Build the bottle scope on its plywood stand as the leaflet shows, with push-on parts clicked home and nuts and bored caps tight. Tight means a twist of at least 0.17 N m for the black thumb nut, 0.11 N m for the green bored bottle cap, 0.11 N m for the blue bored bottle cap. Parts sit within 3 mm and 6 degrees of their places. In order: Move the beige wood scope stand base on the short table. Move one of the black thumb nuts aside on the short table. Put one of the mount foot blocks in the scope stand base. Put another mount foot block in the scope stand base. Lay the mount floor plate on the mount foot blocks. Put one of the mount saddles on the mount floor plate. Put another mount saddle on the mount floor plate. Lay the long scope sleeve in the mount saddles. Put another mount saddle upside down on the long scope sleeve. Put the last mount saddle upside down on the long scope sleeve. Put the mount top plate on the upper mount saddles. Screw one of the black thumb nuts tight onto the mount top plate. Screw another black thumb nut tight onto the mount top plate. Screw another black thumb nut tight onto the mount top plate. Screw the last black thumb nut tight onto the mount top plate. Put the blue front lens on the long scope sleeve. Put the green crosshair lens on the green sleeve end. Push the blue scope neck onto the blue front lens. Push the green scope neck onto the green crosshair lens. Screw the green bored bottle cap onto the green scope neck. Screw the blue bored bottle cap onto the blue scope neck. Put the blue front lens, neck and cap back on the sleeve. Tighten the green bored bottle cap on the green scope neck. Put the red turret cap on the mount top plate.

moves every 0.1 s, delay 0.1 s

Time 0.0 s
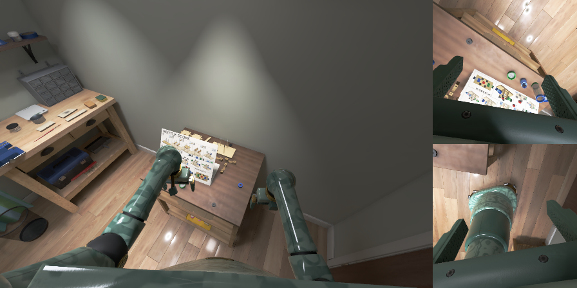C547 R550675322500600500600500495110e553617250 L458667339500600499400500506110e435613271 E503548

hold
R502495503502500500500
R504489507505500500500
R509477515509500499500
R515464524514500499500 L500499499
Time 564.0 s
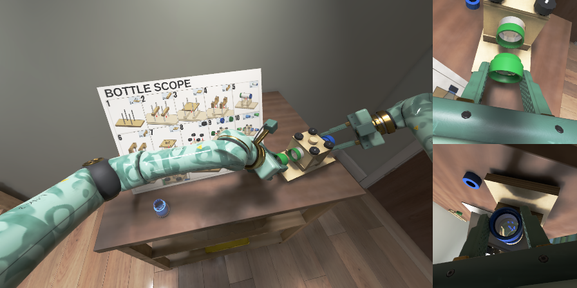C547 R588603349426567509535549420043e614571273 L546603328573562530538499408042e435580301 E503548

hold
R496499498 L504500502
R492499496 L508500504
R492499496 L510499504
R494500497 L510499504
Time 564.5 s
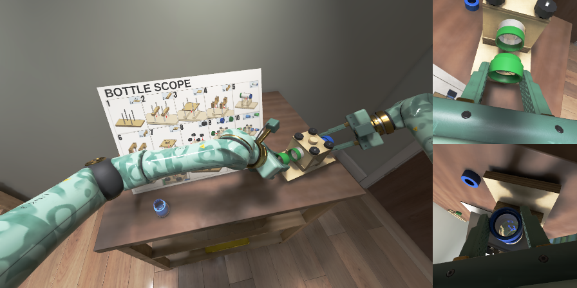C547 R587603348426567509535549420043e615572272 L548604329573562530538499408042e437580302 E503548

L511499504
R499499499 L510499504
L508499503
L506500503
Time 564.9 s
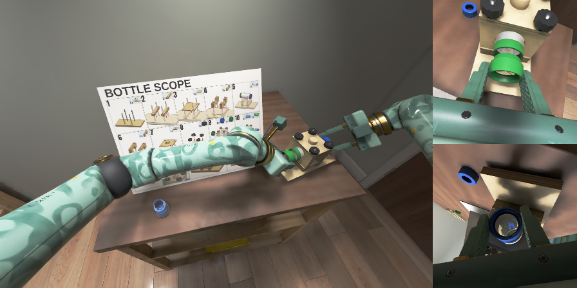C547 R585603348426567509535549420043e615572271 L553604332573562530538499408042e443579302 E503548

L505499502
L505499502
hold
hold
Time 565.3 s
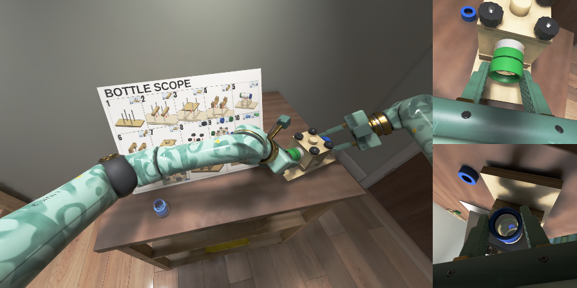C547 R585603348426567509535549420043e615572271 L555604333573562530538499408042e445578302 E503548

hold
hold
R498499499e498504499 L502499500
R496499498 L503499501
R495500497 L504499502
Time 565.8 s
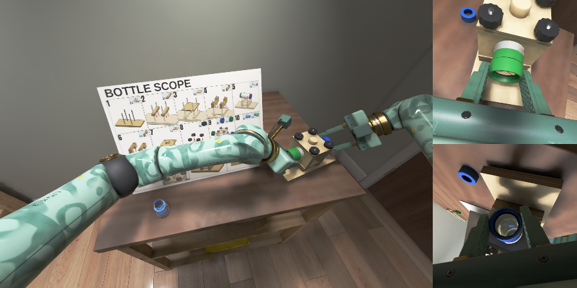C547 R584603347426567509535550420043e614574271 L556603333573562530538499408042e446578302 E503548

R496499498 L504499501
R496499498 L503499501
hold
hold
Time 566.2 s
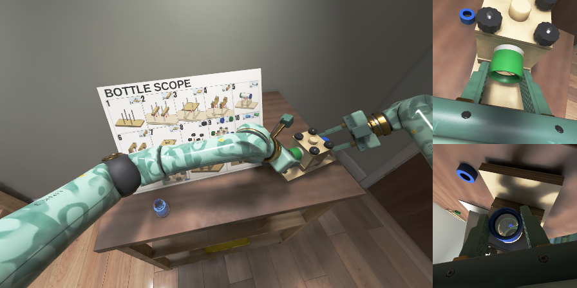C547 R584603347426567510535549420043e615574270 L557603333572562530538499408043e446577303 E503548

hold
R498500500500499500509 L500499500501499499509
R500500501 L499499499
R500500500500500500500 L499500499500500500500
hold
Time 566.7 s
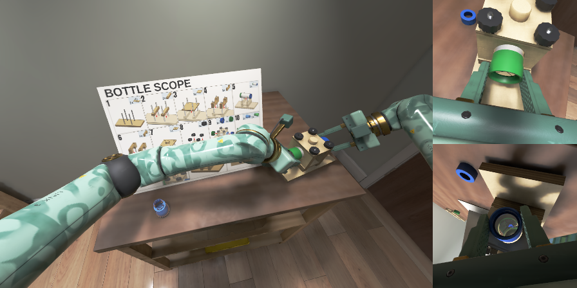C547 R584603347426567509535549420043e615574271 L557603333573561531539500408043e446578302 E503548

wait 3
R501499500
hold
hold
R500499500
R499499499501500500514 L500499500500500500514
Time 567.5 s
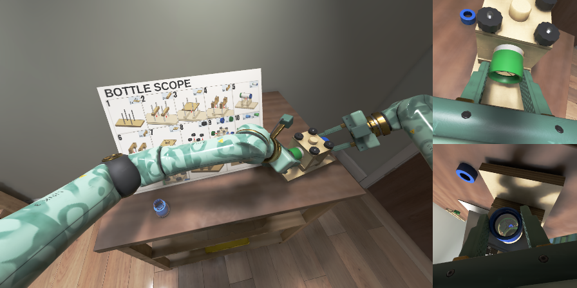C547 R584603347426567509535549420043e615574271 L557603333573562530539500408043e446578302 E503548

R499499499501500500509 L500499500500500500509
hold
hold
hold
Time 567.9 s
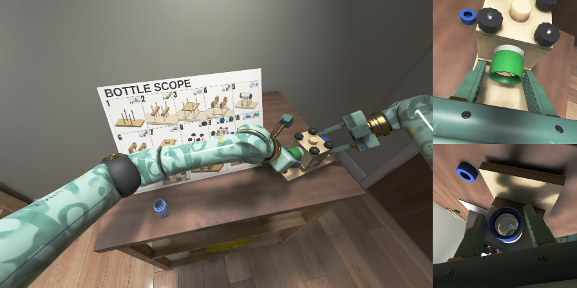C547 R583603347426567510535550421052e615574270 L557603334573562530539500408052e446578302 E503548

hold
L494494497
L487488494
L482478495
L480468499499499499500
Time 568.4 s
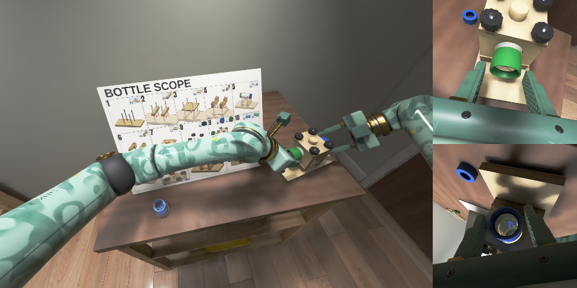C547 R583603347426567510535550421052e615574270 L552598332573562531539500408052e441576304 E503548

L484456508496497499500e489479510
L489446517494496498500
L492442520494495498500
L491442520494494498500
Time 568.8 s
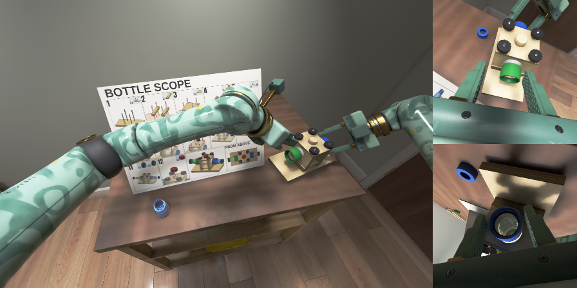C547 R583603347426567510535550421052e615574270 L546577338572562530544492411052e438564309 E503548

L491442520493494497500
L491441521493494496500
L491441521494495497500
L491442520494495498500
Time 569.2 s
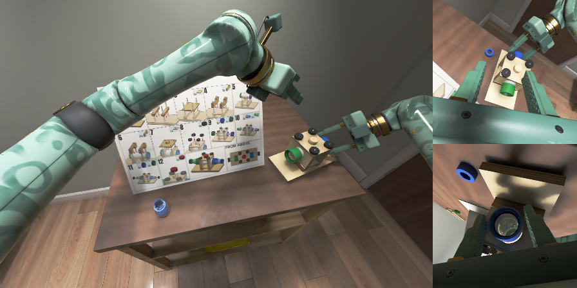C547 R583603347426567510535550421052e615574270 L543555347573562530551482416052e439551312 E503548

L491444519494495497500
L492450517495496497500
L494462514497497499500
L496476508499498499500
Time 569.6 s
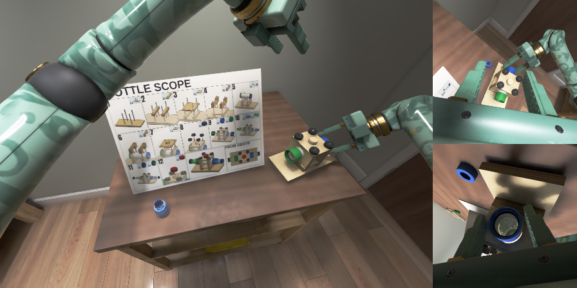C547 R583603347426567510535550421052e615574270 L539530356573562530555473421052e443533312 E503548

L499489503500499499500
L499496501500499500500
hold
hold
